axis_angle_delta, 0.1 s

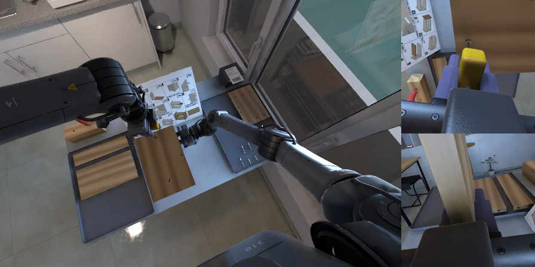R 468 39 207, 2 100 1, 100 -2 0, 20. L 469 58 408, 0 0 -100, -96 27 0, 26. Base. Camera 209 -21 959, 30 -13 -94, -40 -92 0

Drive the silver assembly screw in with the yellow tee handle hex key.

right position: -0.2 0.0 0.0; rotation: -0.20 0.04 0.98 1.3; gripper: 0.0
left position: -0.3 -0.1 -0.6; rotation: 0.00 0.01 -1.00 20.4; gripper: 0.0
base: 0.0 0.0 0.0
